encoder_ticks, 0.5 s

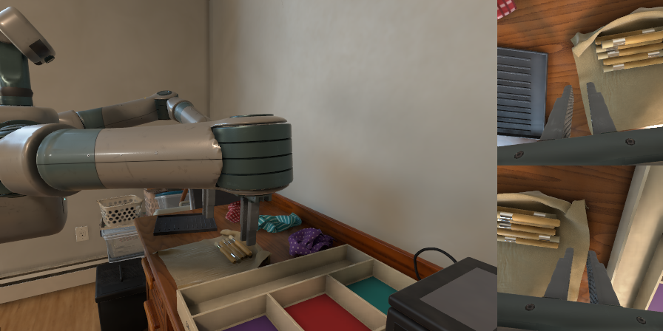R joints 98 52 -98 115 -84 88 -115, 535 -272 95, -4 0 -100, -4 -100 0, 22. L joints 107 9 -107 102 106 -73 85, 520 -46 97, -4 0 -100, -5 -100 0, 22. Torso joints 578. Base. Camera 158 -876 423, 52 84 -18, 85 -52 2
3168,2637,938,3359,1092,3048,740,22,3264,2153,829,3207,3255,1214,3012,22,578,0,0,2048

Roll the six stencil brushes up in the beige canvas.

3163,2610,940,3279,1072,3039,691,22,3258,2154,819,3148,3244,1211,2962,22,578,0,0,2048
